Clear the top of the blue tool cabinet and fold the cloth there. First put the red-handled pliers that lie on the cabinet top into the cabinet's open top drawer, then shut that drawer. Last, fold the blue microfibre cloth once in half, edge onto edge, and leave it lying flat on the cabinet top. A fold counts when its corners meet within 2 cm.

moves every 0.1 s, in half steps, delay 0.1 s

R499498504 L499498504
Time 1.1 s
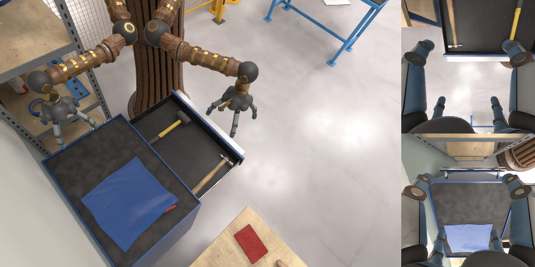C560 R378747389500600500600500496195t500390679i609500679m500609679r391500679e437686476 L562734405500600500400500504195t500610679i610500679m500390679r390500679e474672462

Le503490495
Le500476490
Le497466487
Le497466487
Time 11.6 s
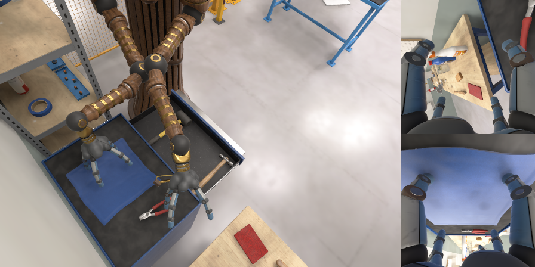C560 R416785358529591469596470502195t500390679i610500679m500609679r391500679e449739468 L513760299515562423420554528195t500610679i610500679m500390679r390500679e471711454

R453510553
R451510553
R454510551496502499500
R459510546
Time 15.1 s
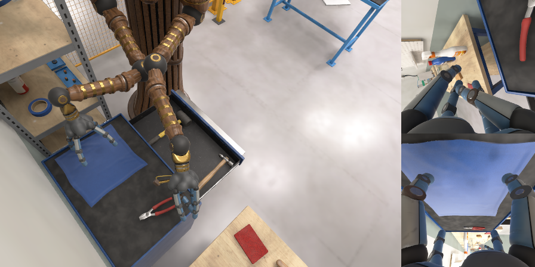C560 R399773376528591468596470501195t500390679i610500679m500609679r391500679e451737469 L513761299515562423420554528000t500472660i532495689m499464690r468496689e470710454

Lm500502500e522472495
Lt500498498e524476493
Lm500503500e524480495
Lm500505499e527482490
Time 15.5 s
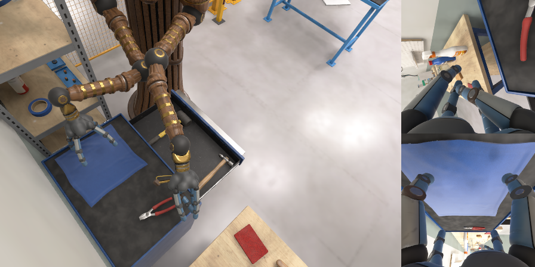C560 R400773376528591468596470501195t500390679i610500679m500609679r391500679e451737469 L513761299515562423421554528000t500472660i532495689m499462691r468496689e473700454

Le528480492
Lm500504499e527488492
Lt500498498m500504499e526490494
Le526492494
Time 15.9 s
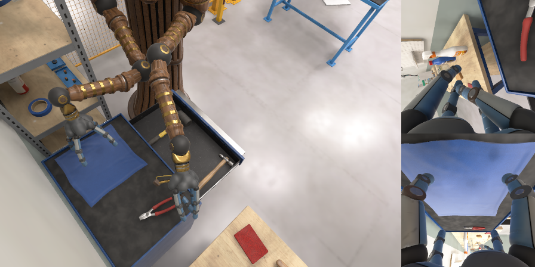C560 R399773376528591468596470501195t500390679i610500679m500609679r391500679e451737469 L513760299515562423421554528000t500472661i532495689m499464691r468496689e476694453

Le528492492
Lt500499499m500503499e527496492
Le524500493
L492504506501504496500m500502499
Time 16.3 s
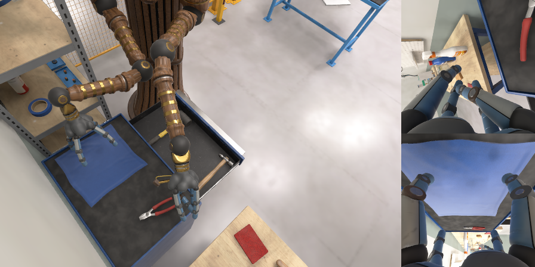C560 R400773376528591468596470501195t500390679i610500679m500609679r391500679e451737469 L513760299515562423421554528000t500472661i532495689m499464690r468496689e480688453

L476516507505510487500t500500499m500501500
L459532507510516476500
L447542508511520468500
L442546510512522464500t500497498
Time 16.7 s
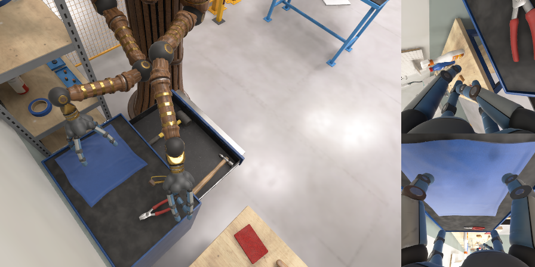C560 R400773376528591468596470501195t500390679i610500679m500609679r391500679e451737469 L507766299516563424431562538000t500473660i532495689m499464690r468496689e478691453

L441546509513524462500m500502499
L442546510513522462500m500503500
L446546510510522463500t500499499m500502500
L451542509509520469500t500498499e503564495
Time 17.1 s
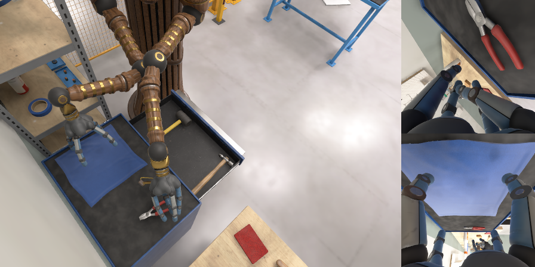C560 R399773376528591468596470501195t500390679i610500679m500609679r391500679e451737469 L494777301522565428460574554000t500472660i532495689m499463691r468496689e470705454

L463530508508516475500t500499499m500505499
L476518507505510485500t500498498
L488506506501504494500t500500499
Lt500499498
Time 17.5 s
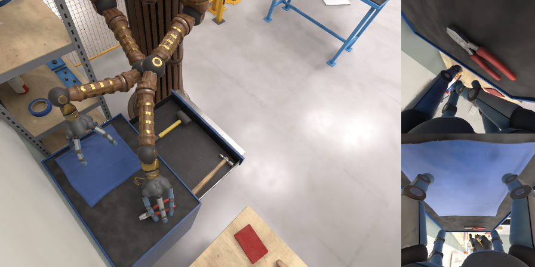C560 R399773376528591468595470501195t500390679i610500679m500609679r391500679e451737469 L486784301525566429478575562000t500472660i532495689m499463691r468496689e468714455

L501494504500500500500t500499499
Lt500501500
Lt500501500
Lt500499500
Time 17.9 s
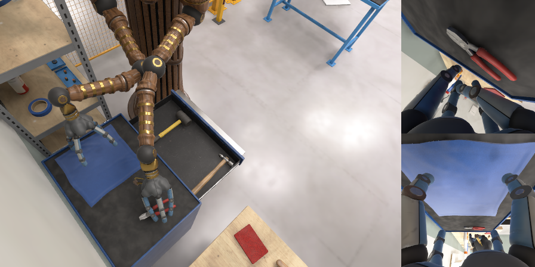C560 R399773376528591468595470501195t500390679i610500679m500609679r391500679e451737469 L486783301525566429478576562000t500474661i532495689m499464691r468496689e469714455

Lt500498498m500503499e523506491
L503496505t500499499
Lt500499499e527502490
Lt500497497
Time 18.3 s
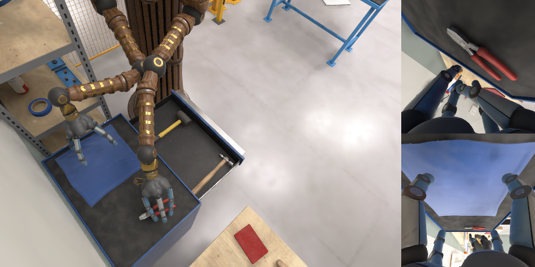C560 R399773376528591468595470501195t500390679i610500679m500609679r391500679e451737469 L486784301525566429478576562000t500474661i532495689m499465690r468496689e470712454

Re493502496 L503496505t500497497e525504489
L499512506t500496496m500502500e527520490
L495530503498500500500t500495495m500502500e528542492
L495542505
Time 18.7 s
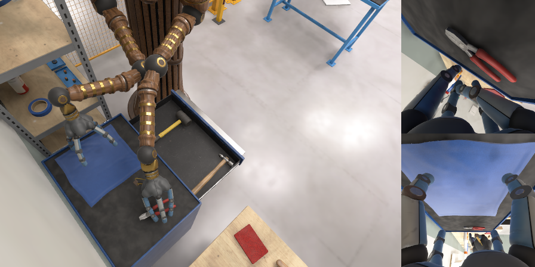C560 R399773376528591468596470501195t500390679i610500679m500609679r391500679e451737469 L486786301525565429478576562000t500472660i532495689m499464690r468496689e471711454

L494538507m500504499
L491524523503500503500
L488502536509500504500
L487492548517500506500t500497496m500503499r501502500e486476507
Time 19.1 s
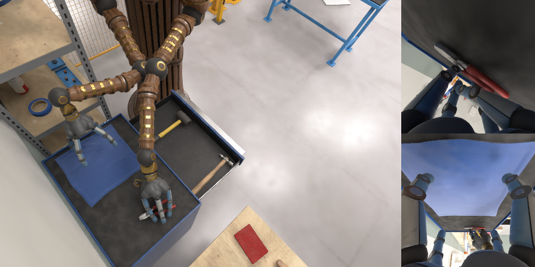C560 R399773376528591468596470501195t500390679i610500679m500609679r391500679e451737469 L484793304525568431477574564000t500472659i532494689m499464690r468495689e469713454

L486492554523500507500t500501500m500502499e491478504
L484492554524500510500t500500499i499501500m500501499r501503500e497478503
L484492554524500510500t500499500e502480498
L486494554525500508500t500499500m500502500e505488497
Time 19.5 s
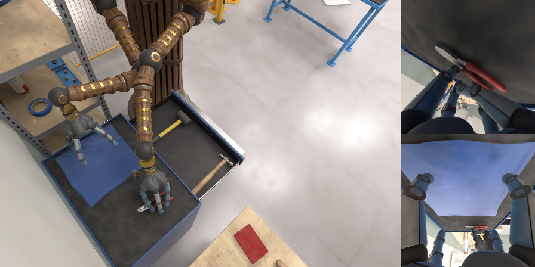C560 R399773376528591468595470501195t500390679i610500679m500609679r391500679e451737469 L481792314520578441474562574000t500473659i532494689m499465689r468495689e465706457

L486494554525500508500i499502500e504494499
L484492554524500510500m500503500r500504501e505498497
L486494554526500510500m500501500e509506496
L486496554526500510500r500504500e512510494
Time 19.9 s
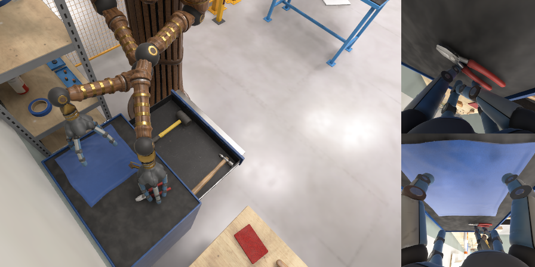C560 R399773376528591468595470501195t500390679i610500679m500609679r391500679e451737469 L476791328514590458470544585000t500472660i532495690m499464690r468495690e462699459

L484496552525500508500m500502500r505504499e517508489
L485496548525498508500r508505498
L490494543523498509500m500504499r496504500
L496476526515504505500i499502500m500505499r492502501e522516486
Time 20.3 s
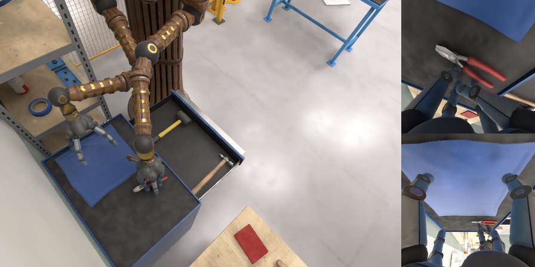C560 R399773376528591468595470501195t500390679i610500679m500609679r391500679e451737469 L473791338509596475468527591000t500473660i532494690m499464690r476499688e462697459

L503454507510510502500r489500502e530510486
L503454505510522500500m500503499r492497501
L508466512514536501500i500499500
L508482520516544500500
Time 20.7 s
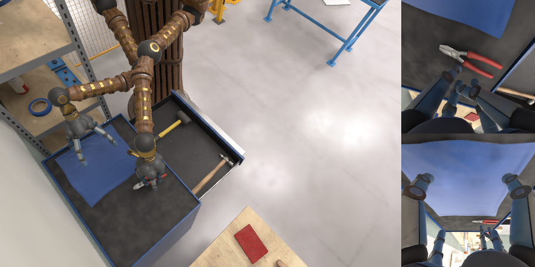C560 R399773376528591468595470501195t500390679i610500679m500609679r391500679e451737469 L473783340505598481480520596000t500473660i531496690m499465690r474498689e465695458

L505488522518546500500m500502500
L502490525518544500500
L502492525516544502500m500502500
L499494522514536501500m500504499
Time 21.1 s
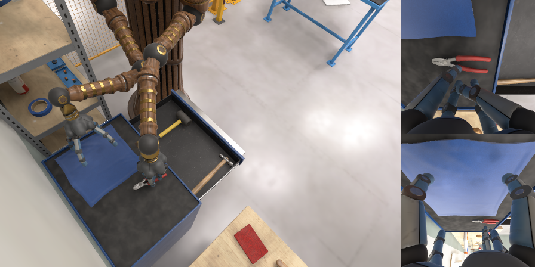C560 R399773376528591468595470501195t500390679i610500679m500609679r391500679e451737469 L474781344501600493514507599000t500473660i532495690m499464690r475497688e472696455

L502496517512526501500m500504499
L503498513506516501500
hold
L499496506500500500500
